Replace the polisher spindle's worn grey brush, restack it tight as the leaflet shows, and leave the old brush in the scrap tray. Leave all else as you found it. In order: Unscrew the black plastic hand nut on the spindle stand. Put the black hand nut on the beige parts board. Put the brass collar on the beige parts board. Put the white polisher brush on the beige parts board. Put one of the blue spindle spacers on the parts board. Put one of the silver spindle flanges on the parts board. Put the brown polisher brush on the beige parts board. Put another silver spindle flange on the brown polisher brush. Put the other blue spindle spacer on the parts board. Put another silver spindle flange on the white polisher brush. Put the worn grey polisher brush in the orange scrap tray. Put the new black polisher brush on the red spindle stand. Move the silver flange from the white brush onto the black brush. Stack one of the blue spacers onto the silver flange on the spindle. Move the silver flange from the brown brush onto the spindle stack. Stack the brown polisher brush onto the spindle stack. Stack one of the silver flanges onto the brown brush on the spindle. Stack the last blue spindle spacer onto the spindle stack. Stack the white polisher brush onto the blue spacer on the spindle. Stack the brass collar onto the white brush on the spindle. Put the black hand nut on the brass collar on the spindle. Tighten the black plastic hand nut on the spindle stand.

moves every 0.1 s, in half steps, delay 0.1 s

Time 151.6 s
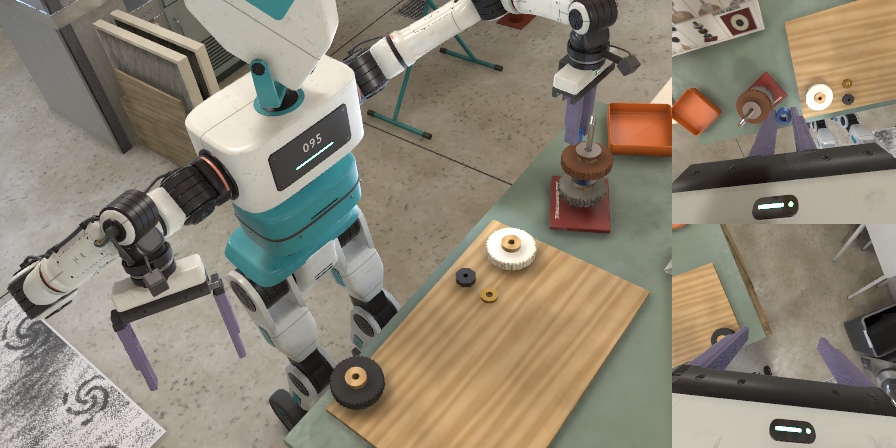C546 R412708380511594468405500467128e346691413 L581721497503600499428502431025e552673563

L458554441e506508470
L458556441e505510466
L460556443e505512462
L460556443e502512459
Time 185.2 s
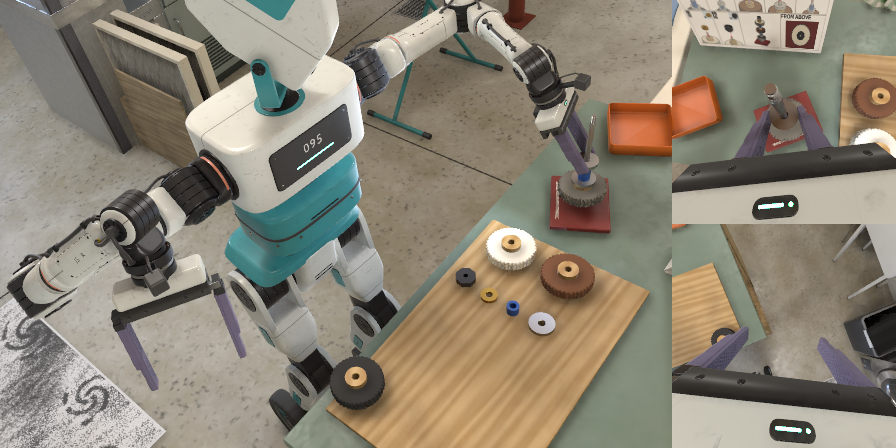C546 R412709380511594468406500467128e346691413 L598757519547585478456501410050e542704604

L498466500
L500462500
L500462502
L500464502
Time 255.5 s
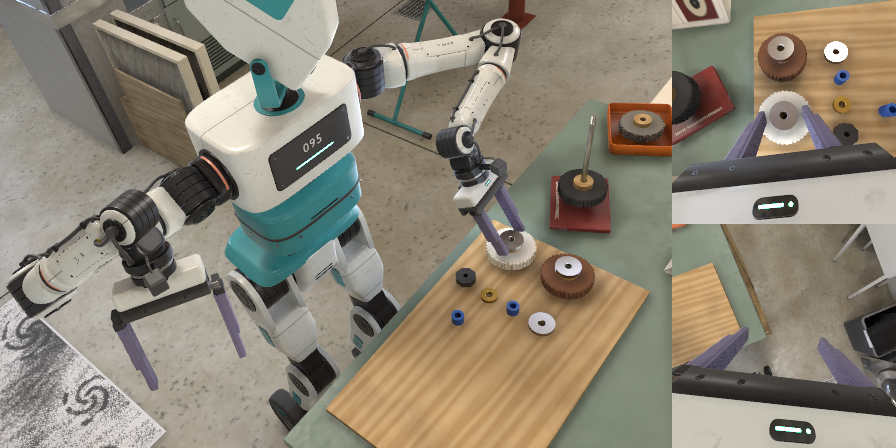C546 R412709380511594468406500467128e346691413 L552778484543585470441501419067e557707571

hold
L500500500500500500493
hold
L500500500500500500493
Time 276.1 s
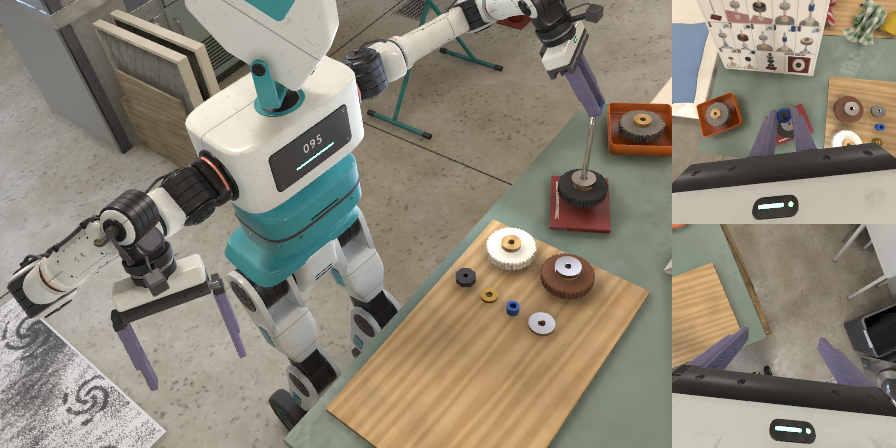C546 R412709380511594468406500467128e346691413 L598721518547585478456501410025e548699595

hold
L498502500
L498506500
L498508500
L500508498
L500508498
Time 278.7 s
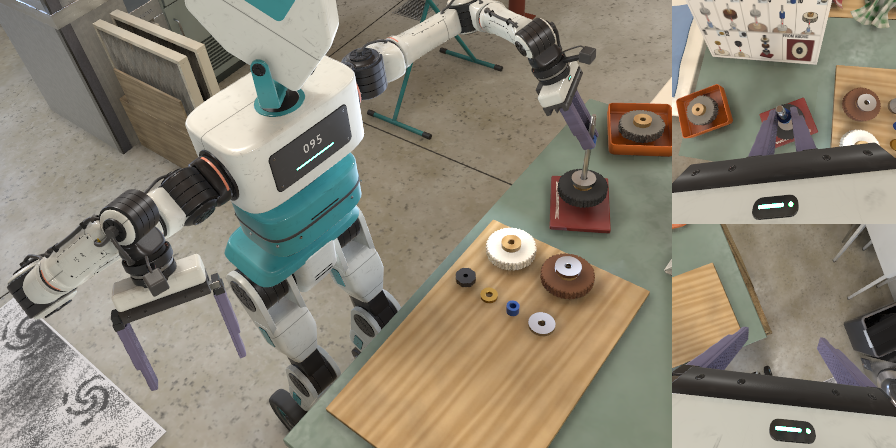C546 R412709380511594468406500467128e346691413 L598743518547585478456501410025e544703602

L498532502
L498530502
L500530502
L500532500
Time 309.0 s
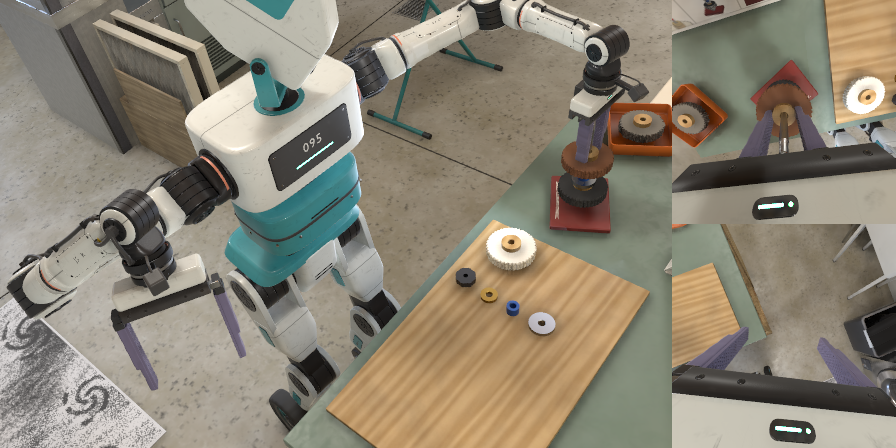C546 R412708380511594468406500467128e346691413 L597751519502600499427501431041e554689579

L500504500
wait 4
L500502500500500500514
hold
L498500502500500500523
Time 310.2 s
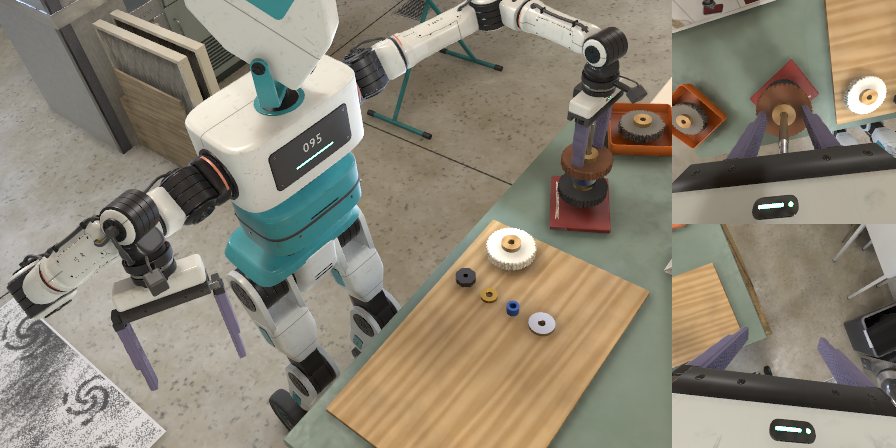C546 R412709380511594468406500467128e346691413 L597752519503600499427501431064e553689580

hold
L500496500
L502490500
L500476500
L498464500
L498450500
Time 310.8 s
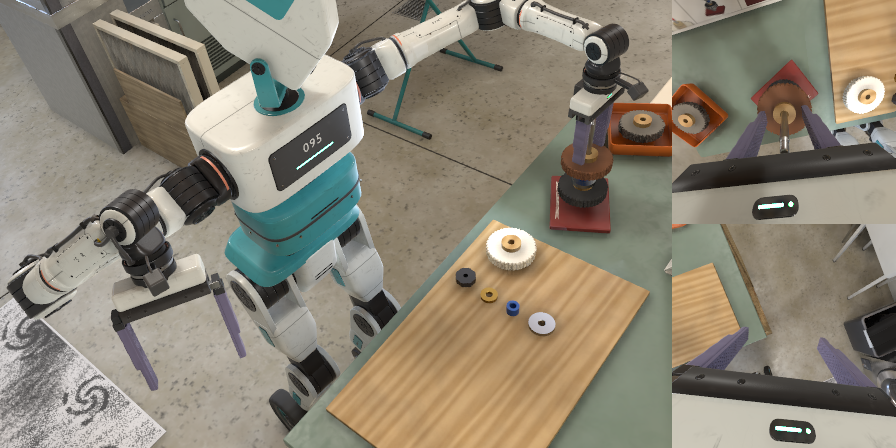C546 R412709380511594468406500467128e346691413 L597749519503600499427501431064e553689580

L498440498
L498434498e496472489
L500432500
L500434502
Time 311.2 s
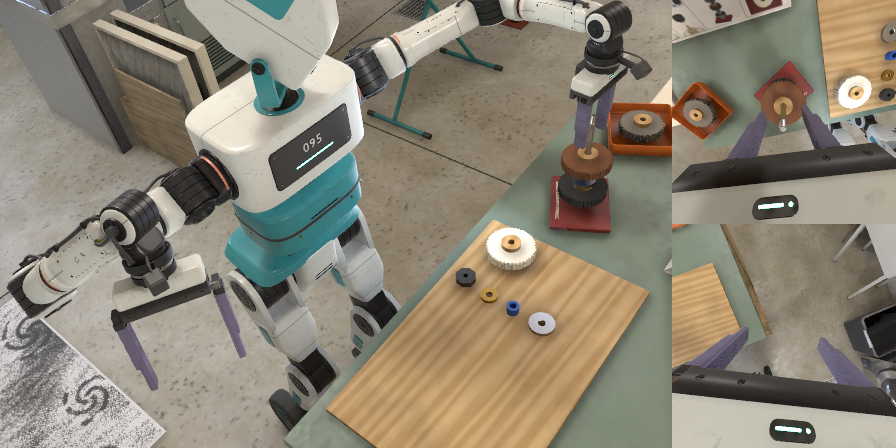C546 R412709380511594468406500467128e346691413 L596737519503600499427501431064e553684578

L500438500
L500448498
L497460495
L491474475
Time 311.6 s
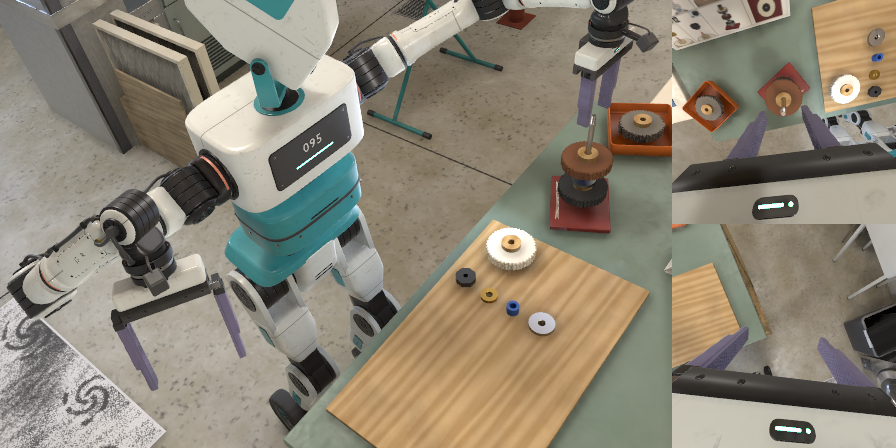C546 R412709380511594468406500467128e346691413 L596723519503600499427501431064e552679574

L483484455
L474494434e500480459
L467502419e501480453
L463508416e500486451
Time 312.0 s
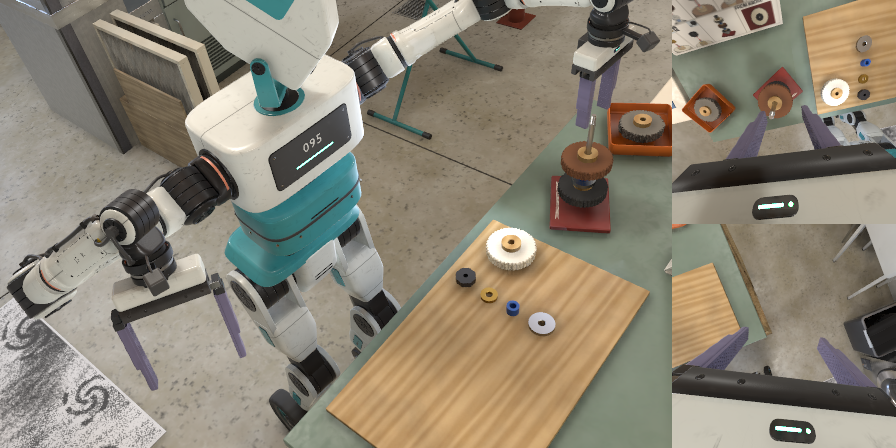C546 R412709380511594468406500467128e346691413 L593719510503600499427501431064e552676568

L461514418
L462526424
L463538428498500500505
L468550431
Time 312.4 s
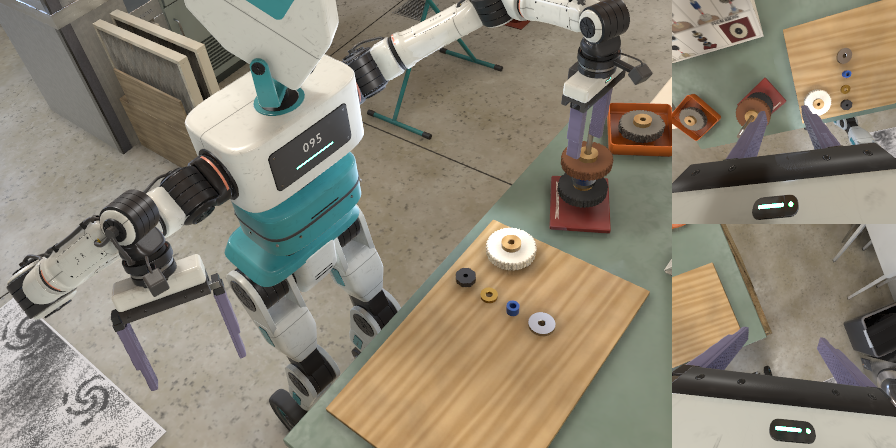C546 R412709380511594468406500467128e346691413 L584723492503600500427502431064e553674557

L470556433e502510459
L468562435e500510459
L467562437
L469560437
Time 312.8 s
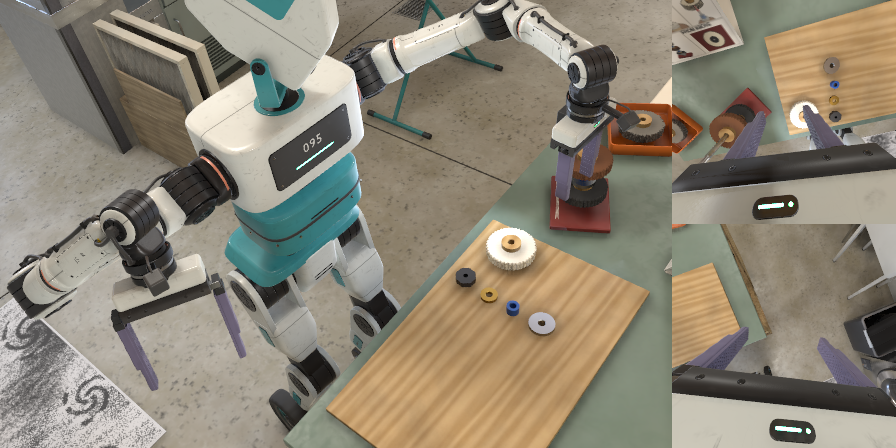C546 R412709380511594468406500467128e346691413 L577735477503600499427501431069e553676547

L472556434
L474556432
L476556433
L475560438
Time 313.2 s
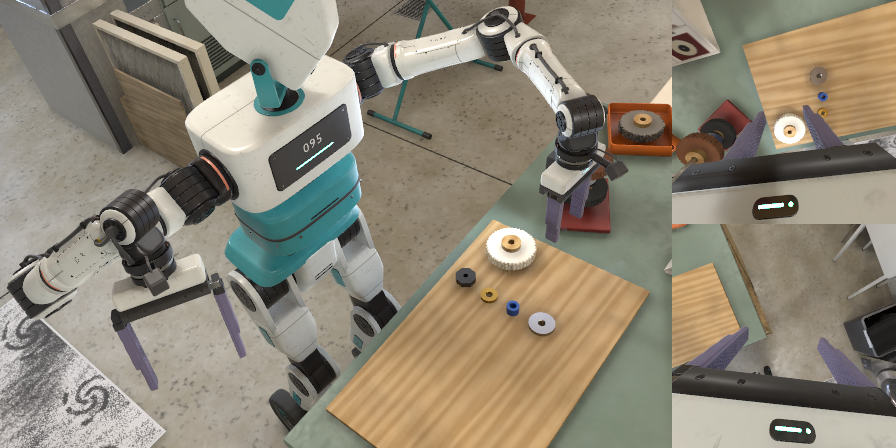C546 R412708380511594468406500467128e346691413 L571746464502600499427501431069e552681535

L474564440500500500505e485524446
L472564440e481524445
L469564439498500498500
L468564443
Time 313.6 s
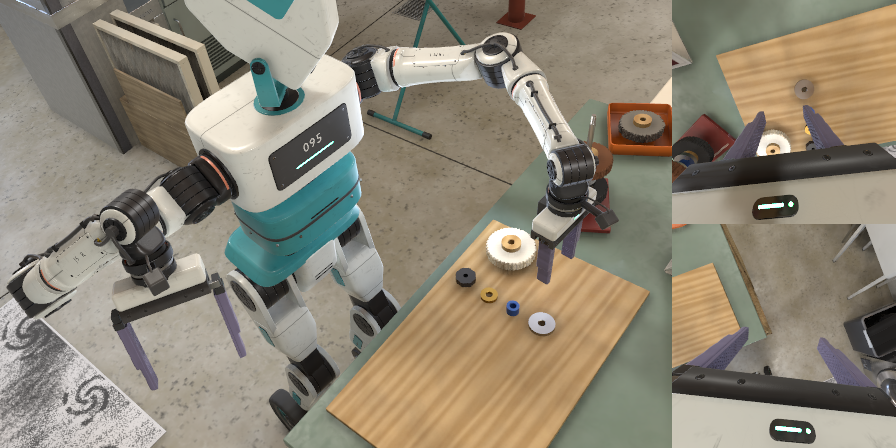C546 R412708380511594468406500467128e346691413 L564762449502600500427501431069e549687521

L474560450
L483554465
L489550478
L498546490
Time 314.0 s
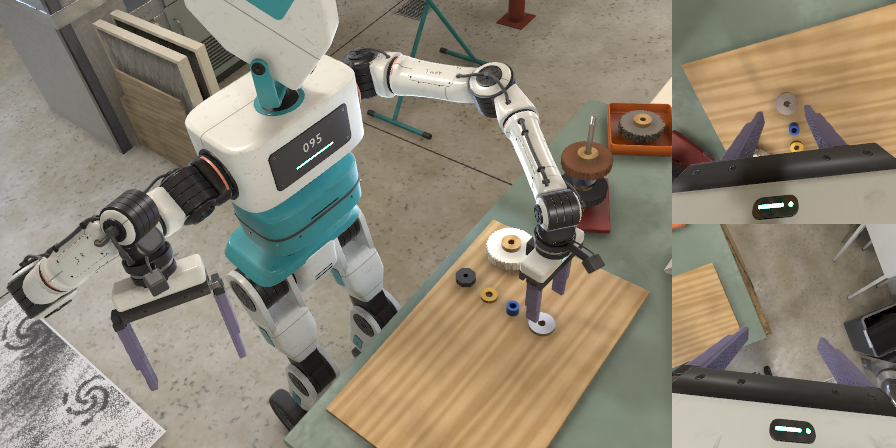C546 R412709380511594468406500467128e346691413 L559775438502600499427501431074e544695511

L500544500
L500536502500500500503
L500528502e497508496
L502522500
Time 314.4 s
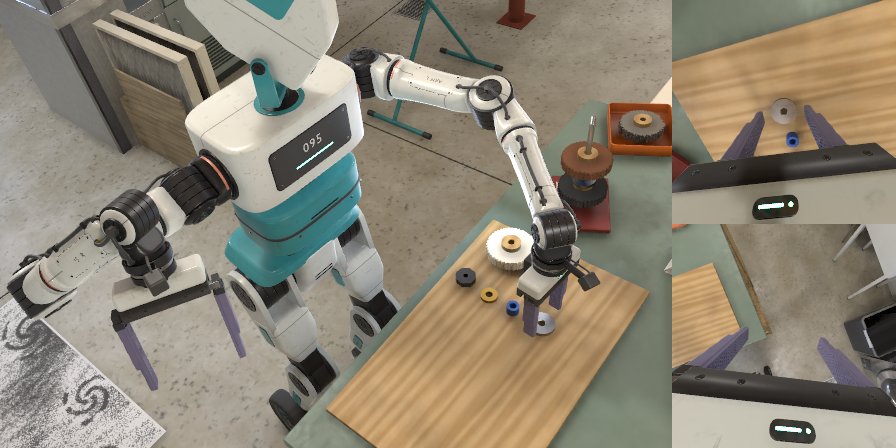C546 R412708380511594468406500467128e346691413 L558785438502600499427501431074e544701509

L502516500500500500495
L500512498
L500508498
L500502500500500500505
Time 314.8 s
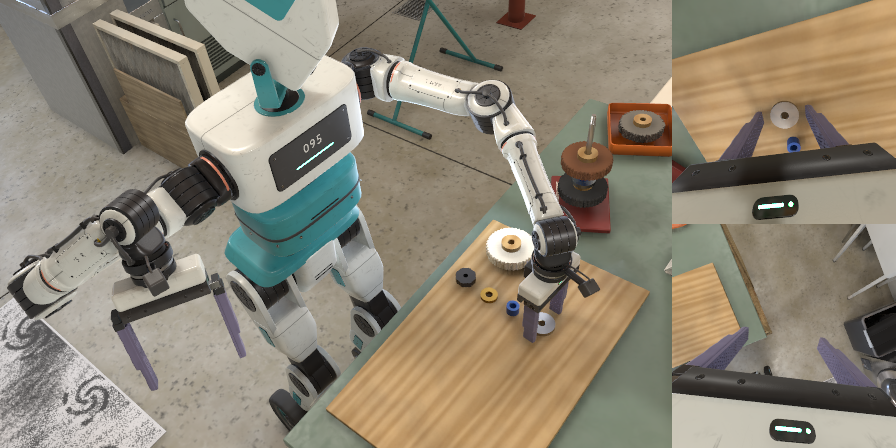C546 R412708380511594468406500467128e346691413 L558788437502600499427501431077e543702508

hold
hold
L500500500
hold
hold
L500500500500500500493
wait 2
L500500500500500500504
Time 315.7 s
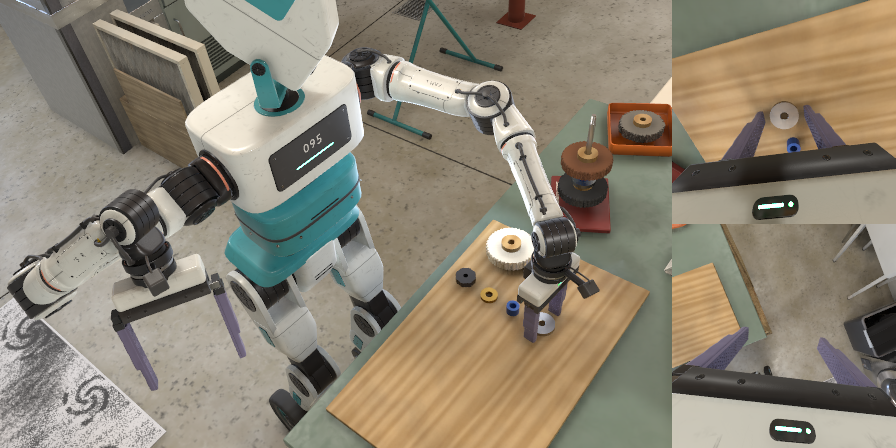C546 R412709380511594468406500467128e346691413 L558789437502600499427501431072e543702508

L500500500500500500493
hold
hold
L500500500500500500504
L500500500500500500493
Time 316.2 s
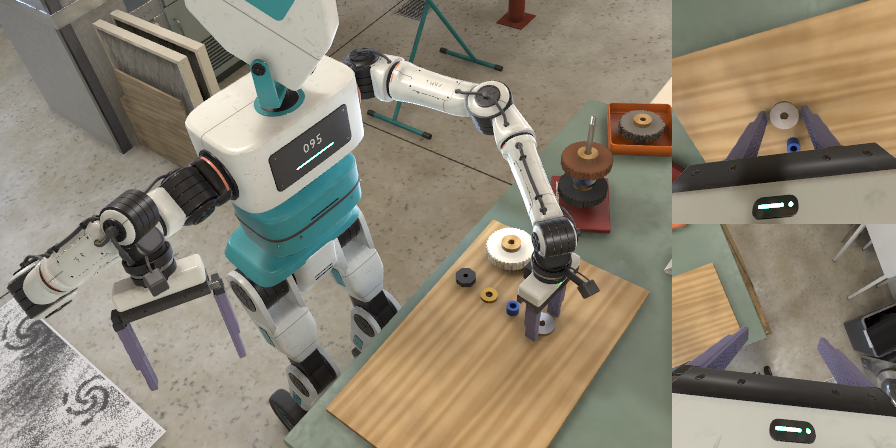C546 R412709380511594468406500467128e346691413 L558789437502600499427501431058e543702508

hold
L500500500500500500493
hold
hold
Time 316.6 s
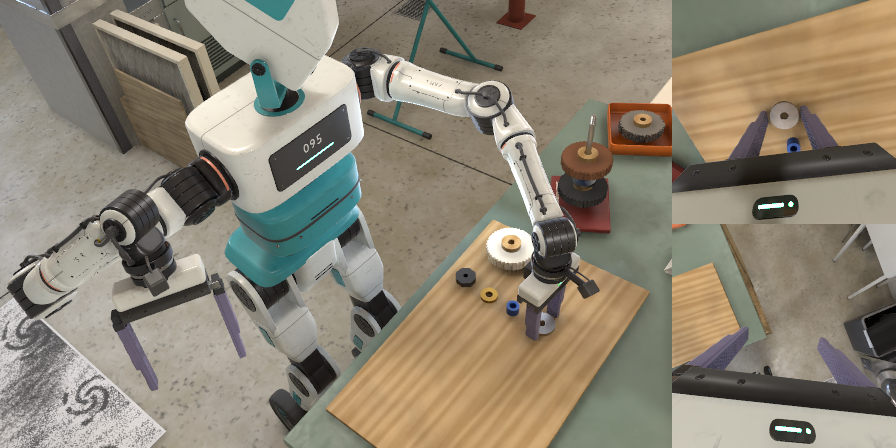C546 R412709380511594468406500467128e346691413 L558789437502600499427501431060e543703508

L500500500500500500493
hold
L500500500500500500493
hold
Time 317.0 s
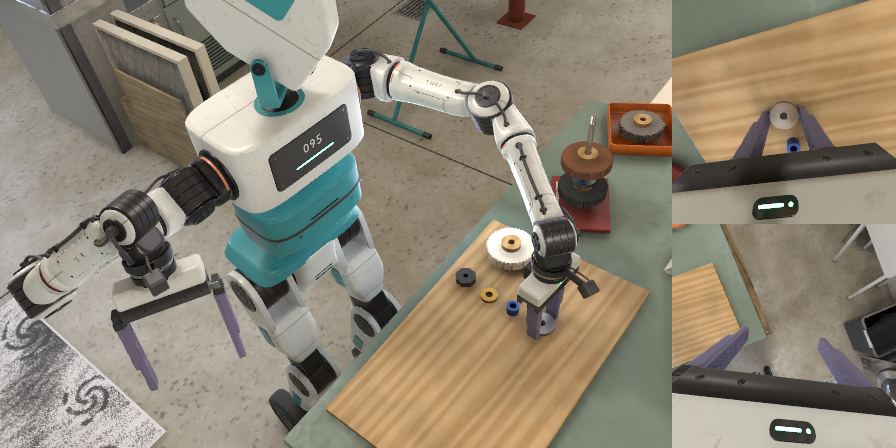C546 R412709380511594468406500467128e346691413 L558789437502600499427501431053e543703508

hold
hold
L500500500500500500493
L500500500500500500504
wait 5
L500496500
L500490500
L500476502
L501464504
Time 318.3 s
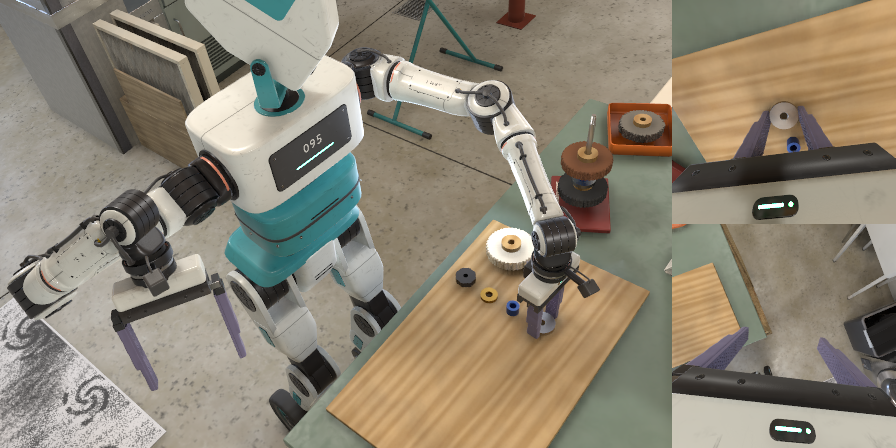C546 R412709380511594468406500467128e346691413 L558788437502600499427501431051e543702509

L500452502
L503442504500500500500
L507436515
L512434530e515456534
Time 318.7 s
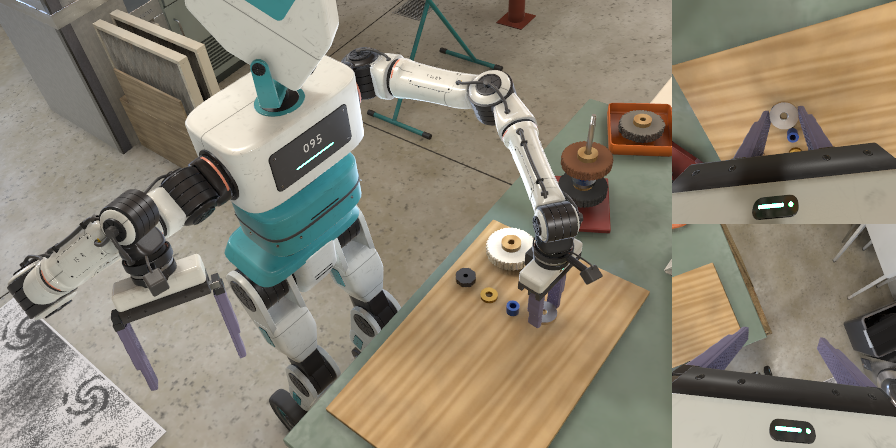C546 R412709380511594468406500467128e346691413 L559778438503600499427501431051e544697511

L522434547
L528432556
L531434561
L531436561
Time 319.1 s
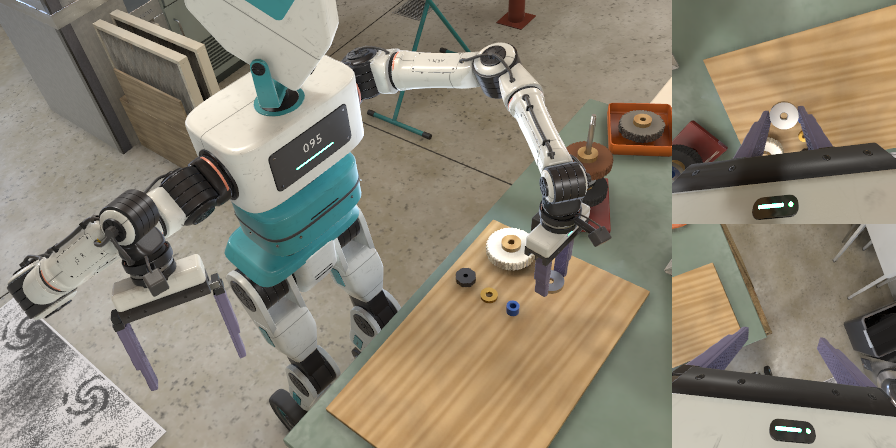C546 R412709380511594468406500467128e346691413 L563763447503600499427501431051e549688521

L530440565e514468560
L530444567e512470561
L530446569e510476561
L528444568e506480558
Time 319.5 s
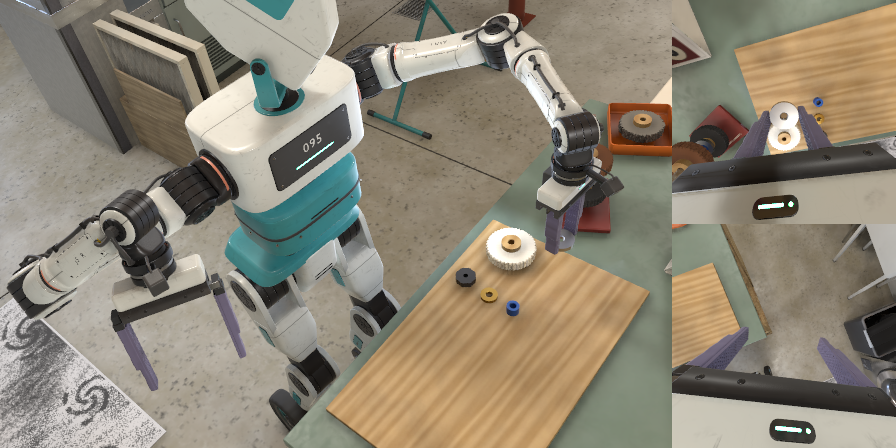C546 R412708380511594468406500467128e346691413 L570750461503600499427501431051e552681535

L528442568e503480556
L528442568e500482553
L532440567
L533440565
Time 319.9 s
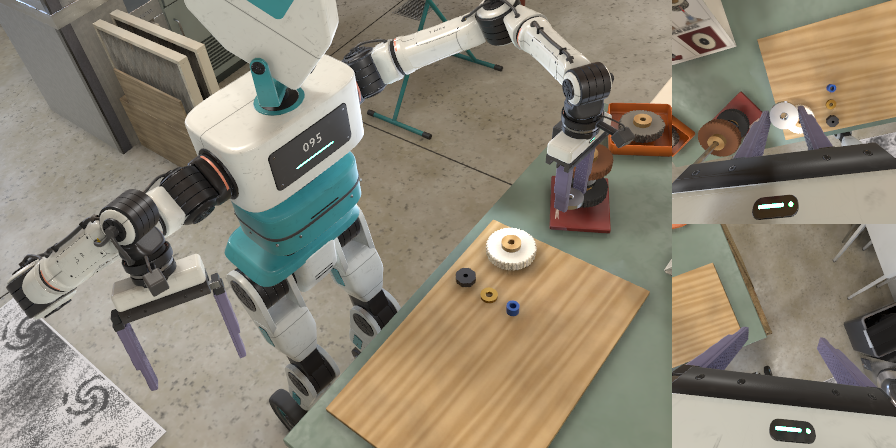C546 R412708380511594468406500467128e346691413 L576737476503600498427501431051e553677548

L533436563
L533438563
L531452563
L531470563e495492536
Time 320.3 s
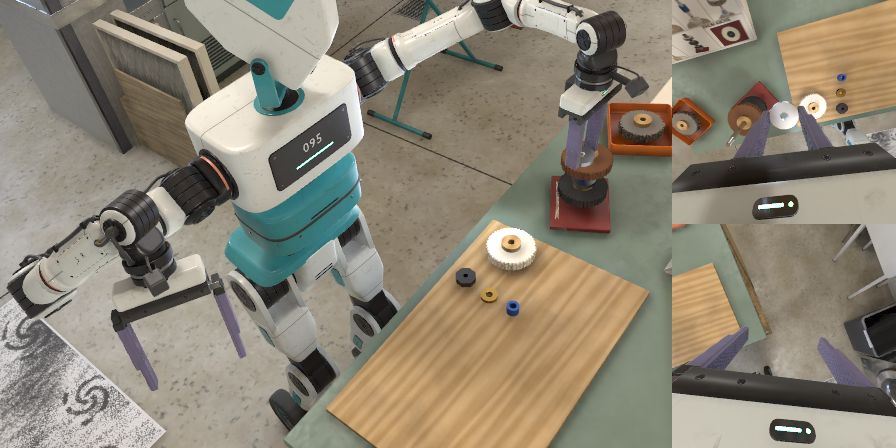C546 R412709380511594468406500467128e346691413 L584723491502600498427501431051e553674556

L531486563
L529494562
L527498562
L528498560
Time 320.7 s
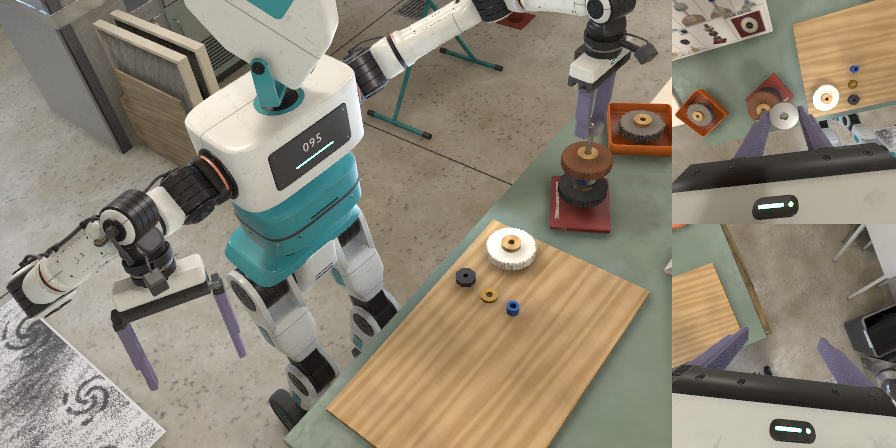C546 R412709380511594468406500467128e346691413 L590719505502600499427501431051e552674564

L527500554
L524504546
L515510532
L507512517
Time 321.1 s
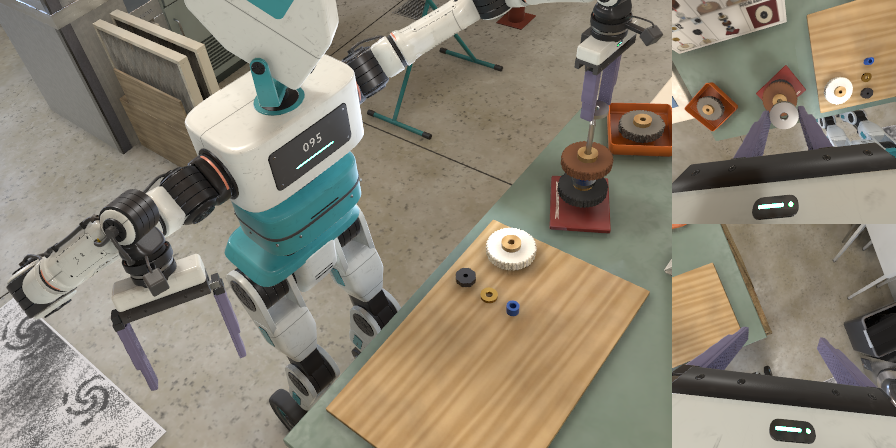C546 R412709380511594468406500467128e346691413 L596719517502600499427501431051e552677571

L501514506
L498514500
L500510500
L500506502
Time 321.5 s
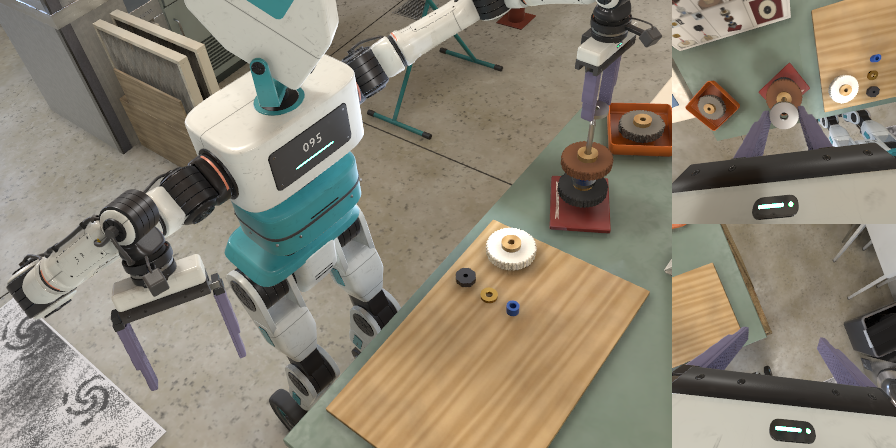C546 R412709380511594468406500467128e346691413 L597722519503600499427501431051e552679573

hold
hold
L500500498
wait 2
L500500500
